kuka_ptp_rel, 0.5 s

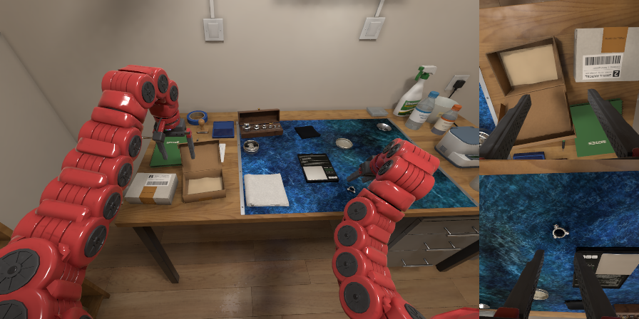R joints 59 17 -30 22 -35 -39 -34, 643 -444 817, 45 -5 -89, 12 99 0, 41. L joints 40 35 -25 6 11 -40 15, 691 179 910, 7 0 -100, 0 100 0, 80. Torso joints 506. Camera 167 -4 1378, 73 -3 -69, -4 -100 0

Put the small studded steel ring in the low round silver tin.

R: PTP_REL {A1 -0.78, A2 -1.68, A3 0.88, A4 -0.06, A5 0.22, A6 1.68, A7 -1.71}
